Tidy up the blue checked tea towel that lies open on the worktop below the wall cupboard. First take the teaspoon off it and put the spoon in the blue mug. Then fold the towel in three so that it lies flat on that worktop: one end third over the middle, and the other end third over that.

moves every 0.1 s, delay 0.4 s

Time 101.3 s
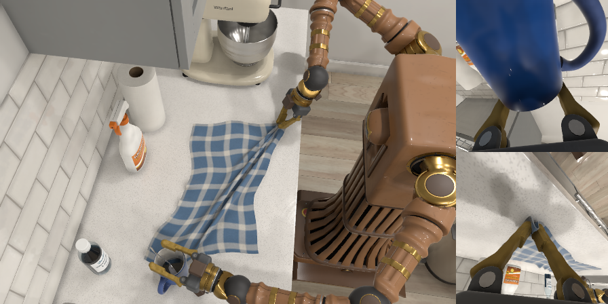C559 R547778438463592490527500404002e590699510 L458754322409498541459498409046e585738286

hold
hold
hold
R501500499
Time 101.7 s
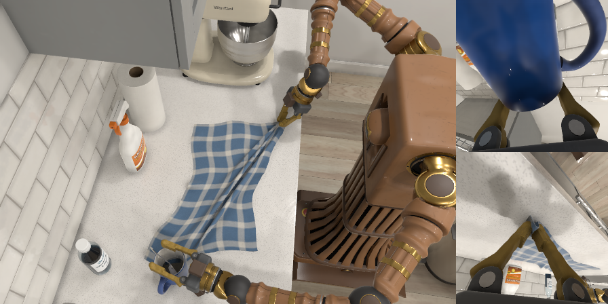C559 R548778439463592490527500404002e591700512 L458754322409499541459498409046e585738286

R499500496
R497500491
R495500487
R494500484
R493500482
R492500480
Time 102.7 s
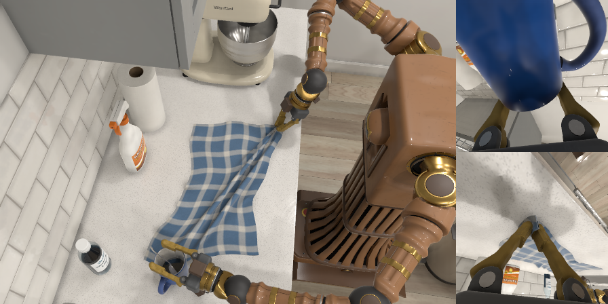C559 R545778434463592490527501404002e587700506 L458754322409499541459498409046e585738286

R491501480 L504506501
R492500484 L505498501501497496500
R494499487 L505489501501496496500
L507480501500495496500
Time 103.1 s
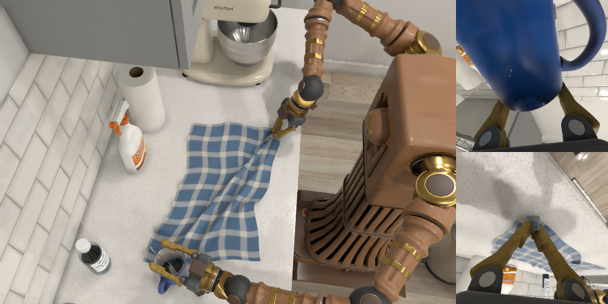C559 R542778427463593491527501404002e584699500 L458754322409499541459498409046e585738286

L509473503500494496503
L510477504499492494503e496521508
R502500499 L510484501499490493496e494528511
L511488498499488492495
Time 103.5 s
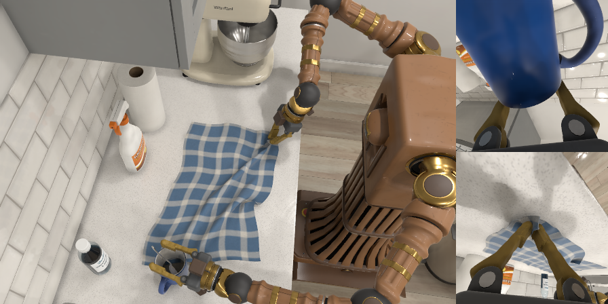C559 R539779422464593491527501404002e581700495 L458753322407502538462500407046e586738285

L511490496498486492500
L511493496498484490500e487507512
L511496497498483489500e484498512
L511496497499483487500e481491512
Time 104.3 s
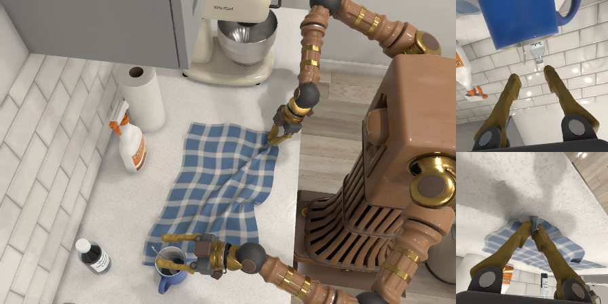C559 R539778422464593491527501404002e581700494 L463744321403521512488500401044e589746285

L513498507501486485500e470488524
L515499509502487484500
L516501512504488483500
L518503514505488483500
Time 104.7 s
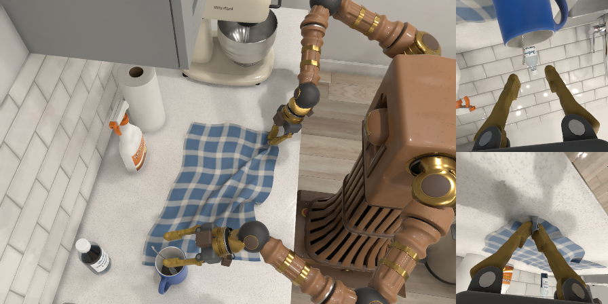C559 R539778422463593491527501404002e581700494 L466743321407536495505501400047e585740286

L520505517505489482500e472487528
L521508518505489482500e474487528
L522509519505489482503e474490530
L522511521505490482503
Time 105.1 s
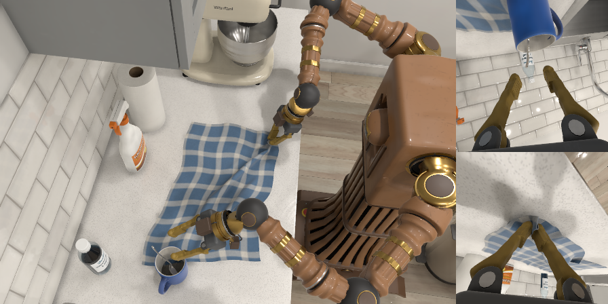C559 R539778422464593491527501404002e581700494 L470743325417553484520501402042e579736290

L521515522506490482496
L519517521507490483500
L518520520508490483500
L517522518508490484500
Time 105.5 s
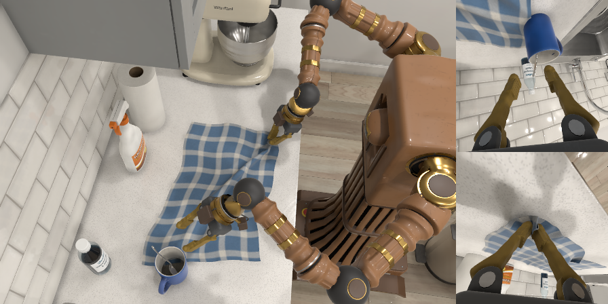C559 R539778422463593491527501404002e581700494 L477746331431569478532502405045e573731296

L515523516508491485500
L513522515507492487500e484500526
L510520512506493489500
L508516510505494491500
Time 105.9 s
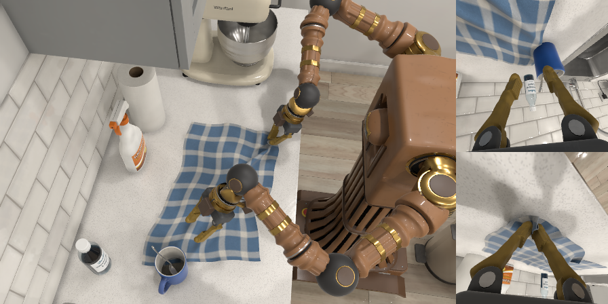C559 R539778422463593491527501404002e581700494 L482752337449583477543501410041e568730303

L507513508504495492500
L506510506504496494500
hold
L503503501
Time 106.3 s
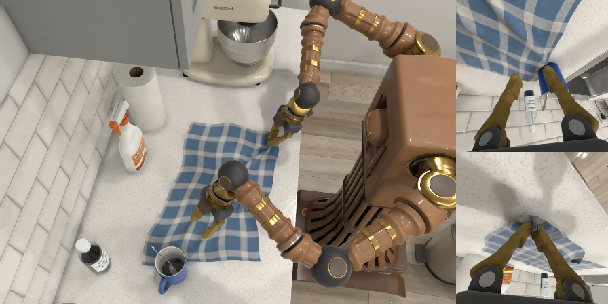C559 R539779422464593491527501404002e581700494 L486759342464591479552501414041e565731307

hold
hold
L502499501
hold
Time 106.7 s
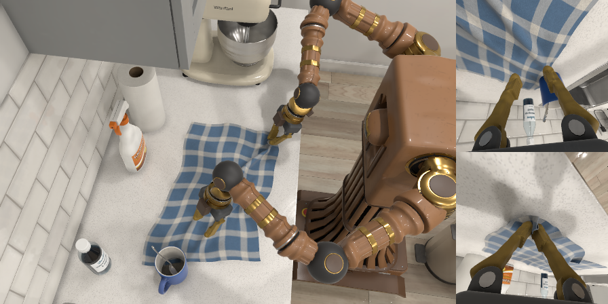C559 R539778422464593491527501404002e581700494 L487763344471594481555500417041e564731310

hold
hold
L502498500
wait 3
L500500503
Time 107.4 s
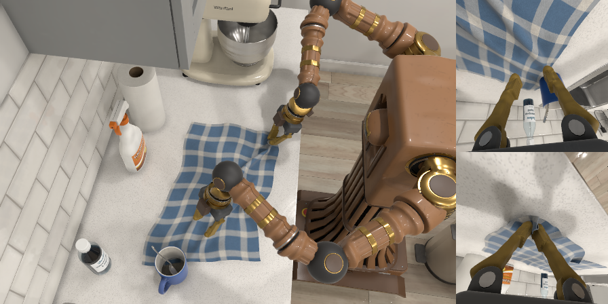C559 R539778422464593491527501404002e581700494 L487763344471594481555501417041e564731310

L498502507500501500500
L494504512
L491506516499501501500
L489508518499501501500
L488510518499501502500
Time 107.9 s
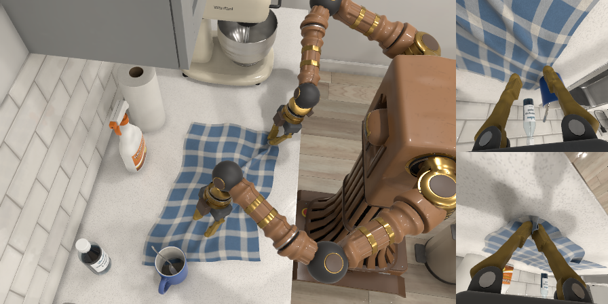C559 R539778422464593491527501404002e581700494 L487762344471594481555501417041e564731310

L487511516
L487513514500502502500
L486514511
L486516507499502501500
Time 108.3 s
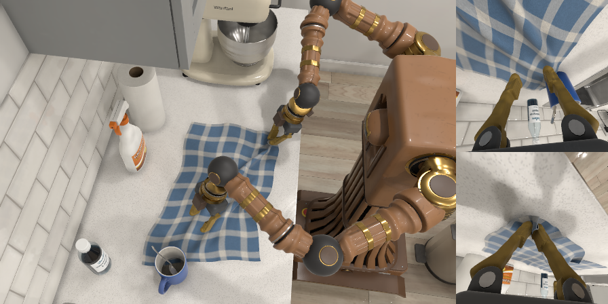C559 R539778422463593491527501404002e581700494 L483764349470594481554500416041e561731315

L487518503e491509533
L488520500
L492521497
L495522496501500501500
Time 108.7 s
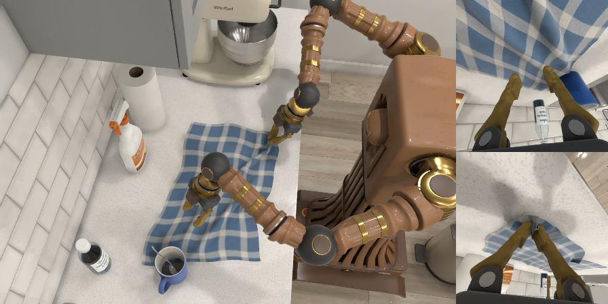C559 R539778422463593491527501404002e581700494 L478769354469593481553500415041e559732320

L499517497
L501513499
hold
hold
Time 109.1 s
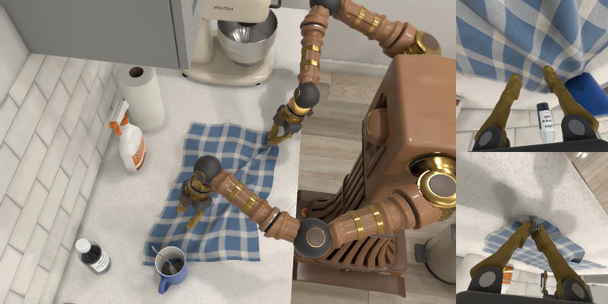C559 R539778422463593491527501404002e581700494 L473775354469593480552500415041e557734325

hold
hold
hold
L503504500500500500495
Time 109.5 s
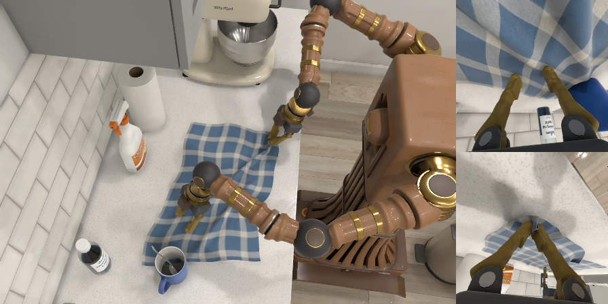C559 R539778422463593490527501404002e581700494 L472779354468593481552501415041e558736325

L503504499500500500490
L504504498
L504504498501500500496
L504504497
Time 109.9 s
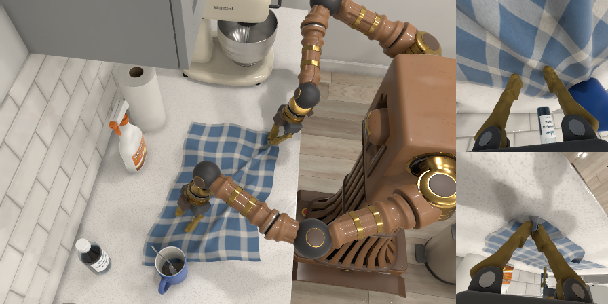C559 R539778422463593490527501404002e581700494 L472779354468593481552500415041e558736325

L504504498500500499496
L504504498500500499500
L504504498500500499496
hold
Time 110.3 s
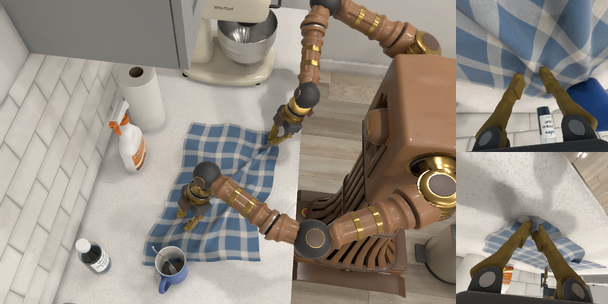C559 R539778422463593490527501404002e581700494 L472780353467592480552500415028e558736325

L505503498500500500496
L505503497
L505503498500500500496
L505503497
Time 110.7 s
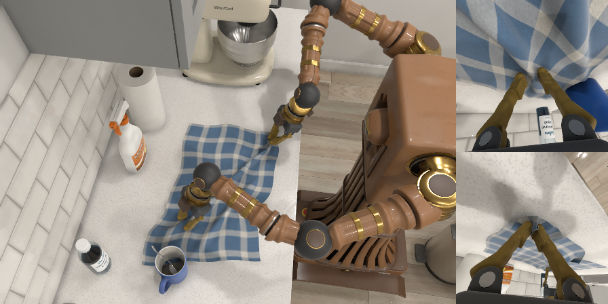C559 R539778422463593490527501404002e581700494 L472780353468593480552500415020e558736324

L504502498501500499497
L504502498
L504502498501500500497
L505502498500500500500
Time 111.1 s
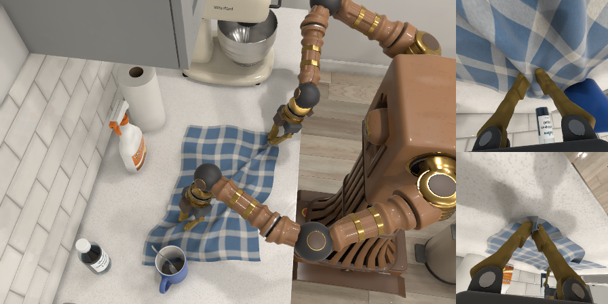C559 R539778422463593490527501404002e581700494 L473780352467592480552500415012e558736323

L505501498
hold
hold
L504501499
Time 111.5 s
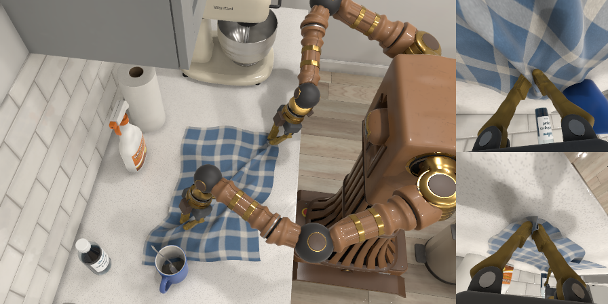C559 R539778422463593490527501404002e581700494 L473780351468593481552500415002e559736323

hold
L504501499
hold
hold
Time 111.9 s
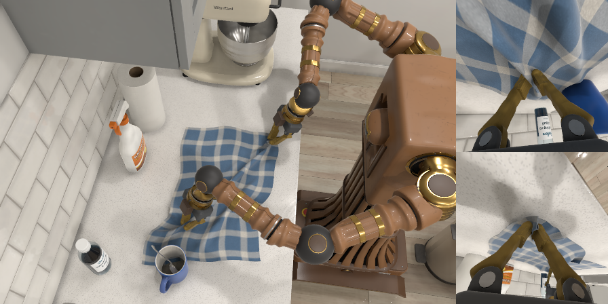C559 R539778422463593490527501404002e581700494 L474780351467593481552500415002e559736322

hold
hold
hold
hold
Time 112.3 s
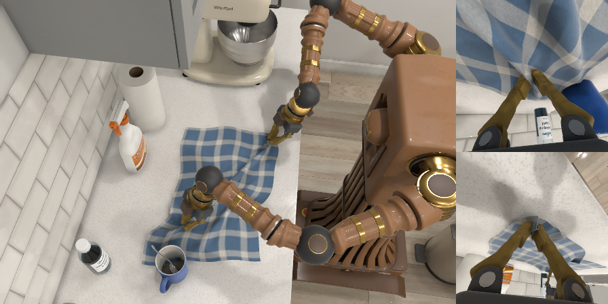C559 R539778422463593491527501404002e581700494 L474780351467593481552500415002e559736322

hold
hold
R501500498 L503499499
R501499496 L503496499
R501499493500499500500 L502491498
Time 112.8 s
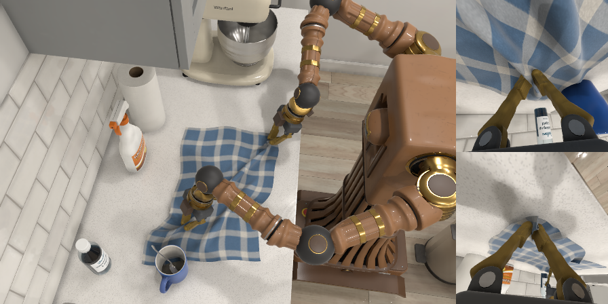C559 R539778422463593490527501404002e581700494 L474780351467593481552500415002e559736321

R500499491 L501486497
R500499488500498500500 L501482496500500501500e493495518
R498500486500497500500 L502479495e494495517
R498500484 L501478494
R498500484499497500500 L501477493499500501500
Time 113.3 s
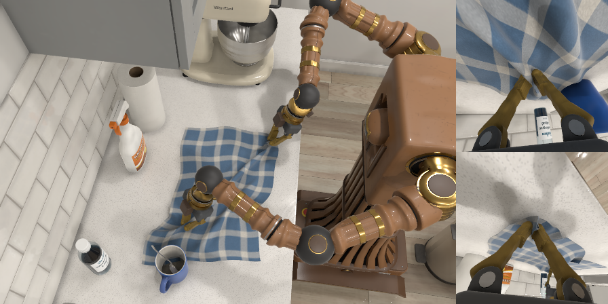C559 R539778421464593490527501404002e581700493 L474779350468593480552500415002e559736321

R498500484499497501500 L500478492
R498500484e492514488 L500479490499501502500
R497499483500497501500 L500480488499502502500
R497499484500498501500 L499480486
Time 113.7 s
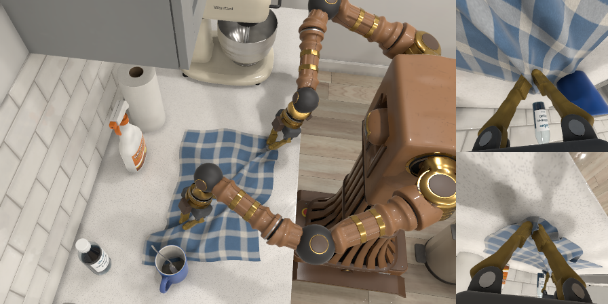C559 R538779417464593490530501404002e579700489 L473773349467592480552500415002e559734321

R498499485500498501500 L499481486499502502500
R498499486499498501500 L499481486499502502500
R498499485499497501500 L499480486499502502500
R497499485 L499481485499502502500
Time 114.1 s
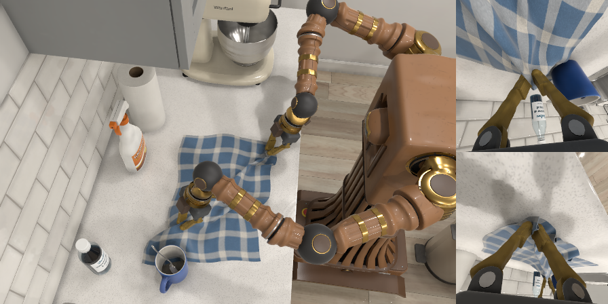C559 R536779411464592488532500405002e578701486 L472766346465592480551500414002e559730320

R497499484500498501500 L498481485499503502500
R496499484500498501500 L498482485499503503500e494495513
R497498484500497502500 L499482485499503503500
R496498485 L499483485
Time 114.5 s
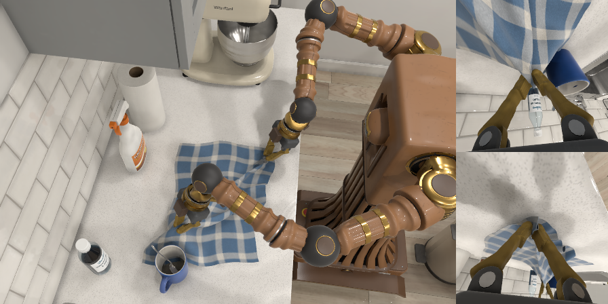C559 R535779407463592487535500406002e577702482 L471760341463591479549500413002e560727318

R497499487499498501500 L499486486499502502500
R497499489499498501500 L499487487
R499499491 L500491490
R500499494 L501493493500501501500
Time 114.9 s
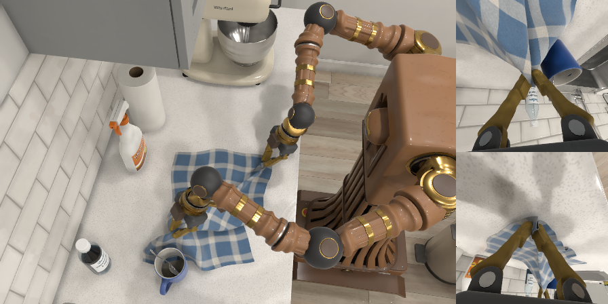C559 R533778401463592486537501407002e576703477 L469755336460589479547500411002e561725316

R501500496
hold
hold
R502499500
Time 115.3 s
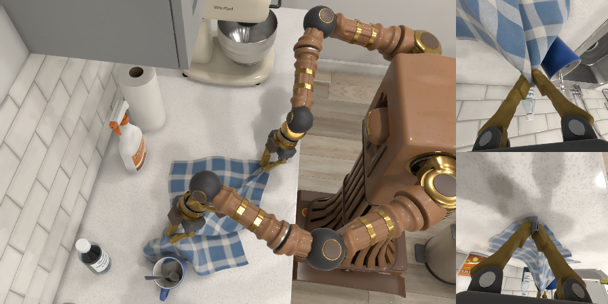C559 R531778398462591484539500408002e575703474 L468750331458589479545500411002e561723315

hold
hold
hold
hold
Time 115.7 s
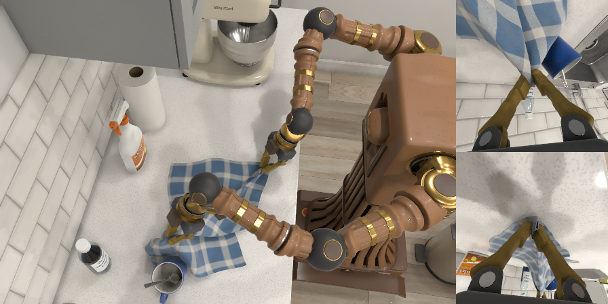C559 R531778397462591484540500408002e575704473 L467750330458588479544500410002e561722314

hold
hold
hold
hold
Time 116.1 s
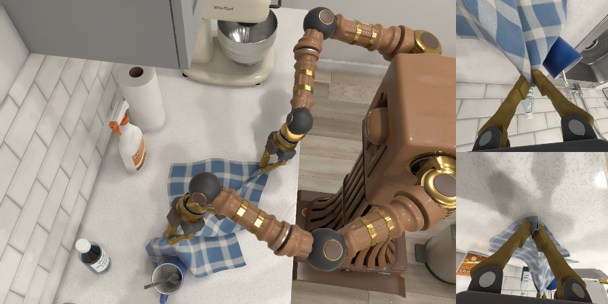C559 R531778397462591484540500408002e575704473 L467750331458588479544500410002e561722314

hold
hold
hold
hold
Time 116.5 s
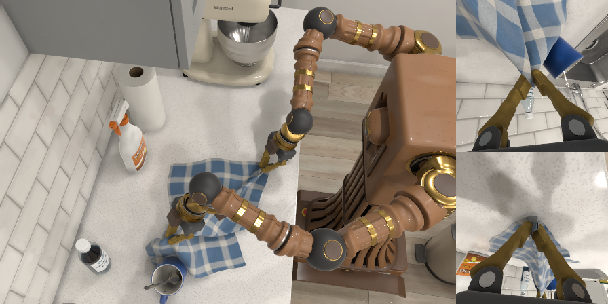C559 R531778397462591484540500408002e575703473 L467750331458588479544500410002e561722314

hold
hold
hold
hold
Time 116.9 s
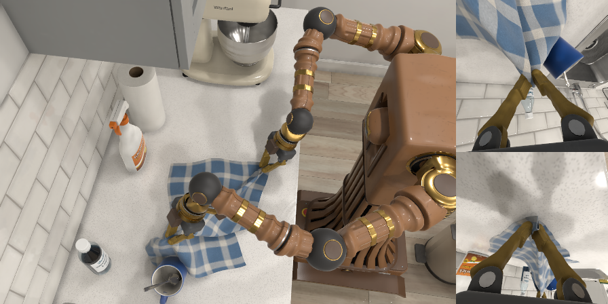C559 R531778397462591484540500408002e575703473 L467750331458588479544500410002e561722314

hold
hold
hold
hold
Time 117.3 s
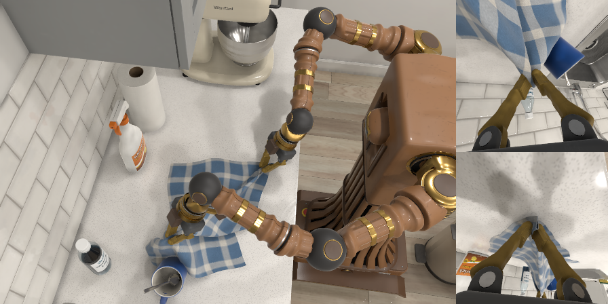C559 R531778397462591484540500408002e575703473 L467750331458588479544500410002e561722314

hold
hold
hold
hold
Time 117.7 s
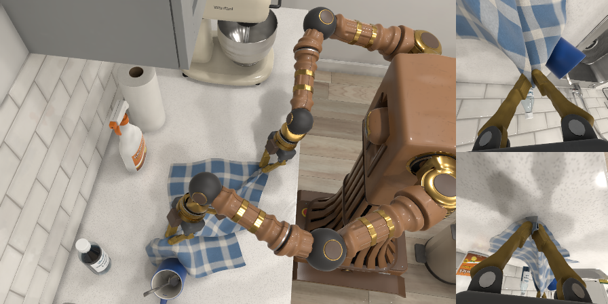C559 R531778397462591484540500408002e575704473 L467750331458588479544500410002e561722314

hold
hold
hold
hold
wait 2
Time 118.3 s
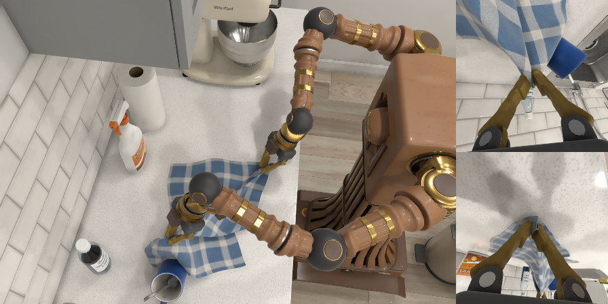C559 R531778397462591484540500408002e575703473 L467750331458588479544500410002e561722314

hold
hold
hold
hold
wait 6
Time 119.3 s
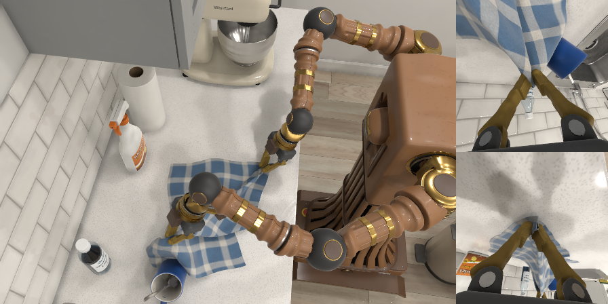C559 R531778397462591484540500408002e575703473 L467750331458588479544500410002e561722314

hold
hold
hold
hold
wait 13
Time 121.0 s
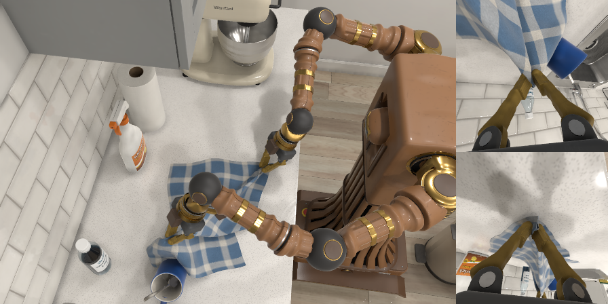C559 R531778397462591484540500408002e575703473 L467750331458588479544500410002e561722314

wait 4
L504500501
R503499501 L504500502
R503499502 L504501504
R503499504 L505502506
R504500505500501500500 L505503508
R504499506 L506504509500499500500
R504499506 L506504509
R504499507500501499500 L506504510501499499500
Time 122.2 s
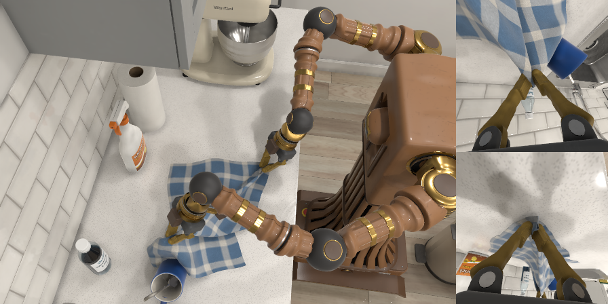C559 R531778397462591484540500408002e575703474 L468750331458588479544500410002e561722314

R504499507 L505503511
R505499507 L505503511
R505499507501501500500 L505503511
R504499508 L505504510
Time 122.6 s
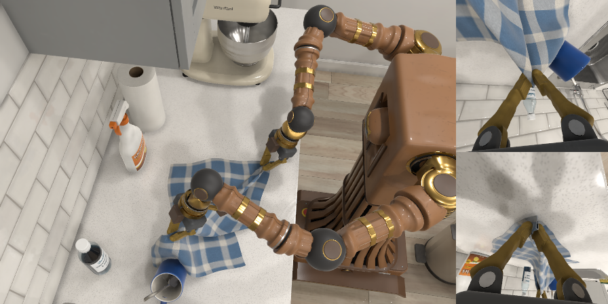C559 R532778399462591484539500408002e575703475 L468751334458588479545500411002e561723315

R504499508 L505504509e491505523
R504500508500501500500 L505505509501499499500
R505500507 L505505509
R504499506500501500500 L505505509
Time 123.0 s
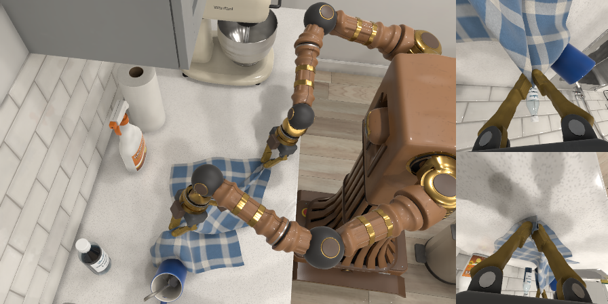C559 R533778401462591485538500408002e576702477 L469753337459589479545500411002e561723316

R505499506500501499500 L505506509
R504500507 L504507509500499500500
R504500507500501500500 L504507509
R504500507500501500500 L504506509500499499500
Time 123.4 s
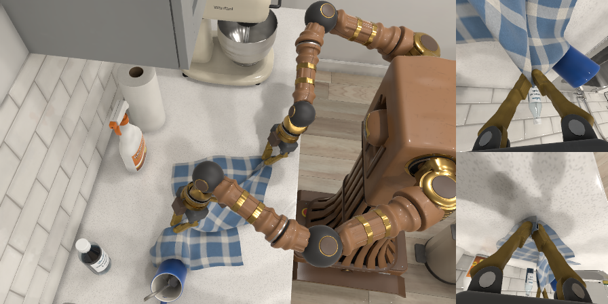C559 R534778404462591485537500407002e577703480 L470754340460589480546500411002e560725317

R504499506 L505506508
R504499506501501500500 L505507508501499499500
R504499507 L504507508
R504499507500502500500 L504507508501499499500
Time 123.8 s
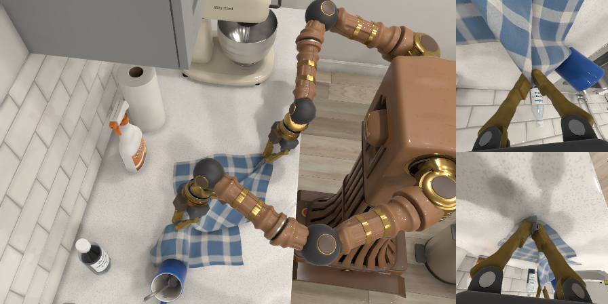C559 R534778406463592486536500407002e577703482 L470757343460589479547500412002e560726318

R504499507 L504507508
R504499507 L504507509501499499500
R504499507500501499500 L504507508
R504499507 L504507507501499499500
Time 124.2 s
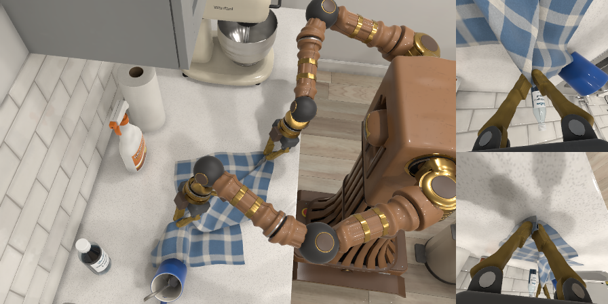C559 R535778408462592486535501406002e578702483 L471759345461590479548500412002e559727320

R504499507501501499500 L505508507
R505499507501501500500 L505509506501499499500
R505500507501502500500 L505510506e494509522
R505500508e497507506 L505510505
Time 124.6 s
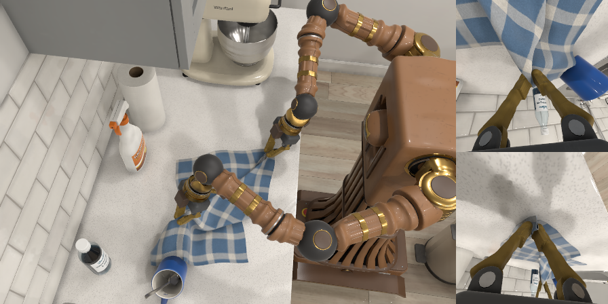C559 R536778410462592486534500406002e578702486 L471762348463590479549500413002e559727321

R504500508500502500500e497508506 L505511505501499499500
R504500508500502499500 L504512504
R504499507 L504510504
R504499507500502499500 L504509502501499499500
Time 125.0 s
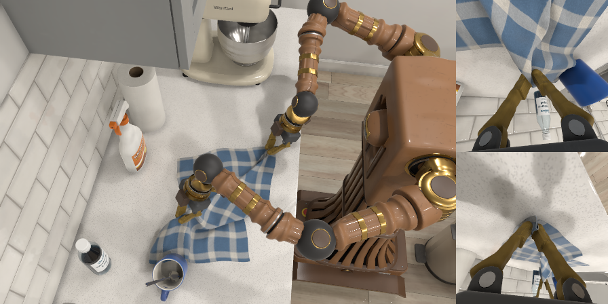C559 R537778413463592488533501406002e579701487 L471765350464591479550500413002e558729322

R504499507 L504510502
R504499507500502500500 L504510502501499499500
R504499507500502500500 L504510502501499499500
R504499506 L503509501501499499500
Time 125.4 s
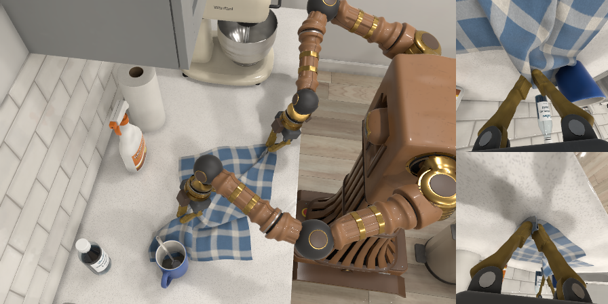C559 R537778416463592488531500405002e579701489 L472769352465591480550500414002e558732323

R504499505501502500500 L503508501
R503499505 L502507501501500499500
R503499504 L503505501
L503503500
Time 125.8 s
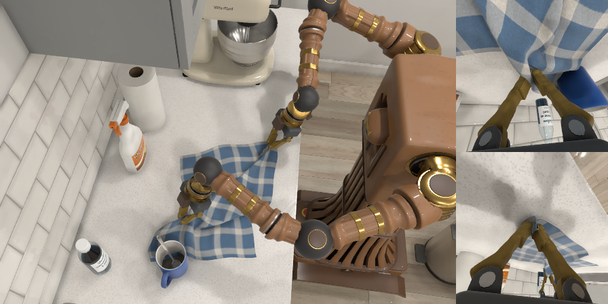C559 R538778418463592489529500404002e580701491 L472772352466592480551500414002e558733324

hold
L504500500500499500500
hold
hold
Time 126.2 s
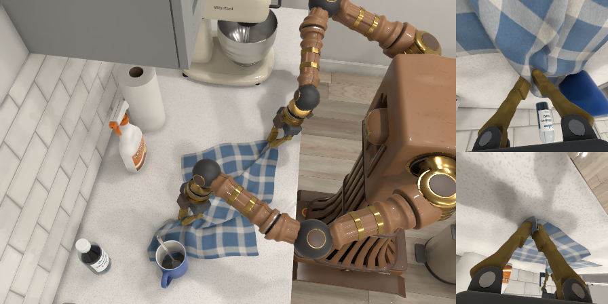C559 R539778420463592490527501404002e580700492 L472775353467593481552500414002e558734324

L503499500
hold
hold
hold
